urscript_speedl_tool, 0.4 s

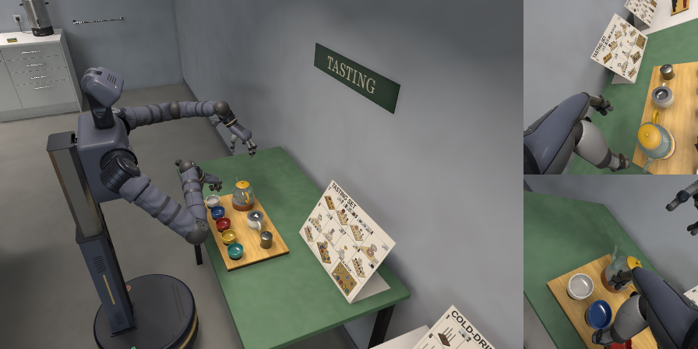R -245 1029 1357, 0 100 0, 70 0 71, 82, tips 15 -2 124, 24 94 126, 6 95 126, -10 41 65, -22 39 57. L -91 872 1465, 0 100 0, -92 0 39, 81, tips 15 1 125, 24 -95 126, 6 -95 125, -10 -41 66, -21 -39 59. Base. Camera 1186, 0 56 83, 100 0 0

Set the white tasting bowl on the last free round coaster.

speedl(in_tool([-0.101, -0.103, -0.090, 0.01, 0.00, 0.41]), a=5) # right
rq_move(39) # right
set_thumb([0.000, 0.000, 0.000]) # right
set_index([0.000, 0.000, 0.000]) # right
set_middle([0.000, 0.000, 0.000]) # right
set_ring([0.000, 0.000, 0.000]) # right
set_little([-0.001, 0.000, 0.003]) # right
speedl(in_tool([0.000, 0.000, 0.000, 0.00, 0.00, 0.00]), a=5) # left
rq_move(39) # left
set_thumb([0.000, 0.000, 0.000]) # left
set_index([0.000, 0.000, 0.000]) # left
set_middle([0.000, 0.000, 0.000]) # left
set_ring([0.000, 0.000, 0.000]) # left
set_little([0.000, 0.000, 0.000]) # left
set_base([0.000, 0.000, 0.000])
